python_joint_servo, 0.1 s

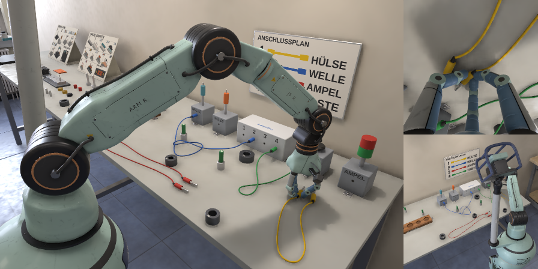R joints 6 47 75 0 50 -136, 591 -64 14, 1 -1 -100, -65 76 -1, 8, tips 0 -14 146, 9 9 145, -2 8 142. Torso joints 280. Base. Camera 27 -573 574, 38 81 -46, 91 -42 0
arm.servo_j([0.100, 0.812, 1.313, 0.004, 0.877, -2.380])
arm.gripper.move(0.008)
arm.move_thumb(0.000, -0.014, 0.146)
arm.move_index(0.009, 0.009, 0.145)
arm.move_middle(-0.002, 0.008, 0.142)
torso.move(0.280)
base.move(0.000, 0.000, 0.000)

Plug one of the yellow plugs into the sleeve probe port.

arm.servo_j([0.096, 0.794, 1.320, 0.004, 0.884, -2.376])
arm.gripper.move(0.024)
arm.move_thumb(0.000, 0.014, 0.127)
arm.move_index(-0.020, -0.011, 0.119)
arm.move_middle(0.019, -0.012, 0.120)
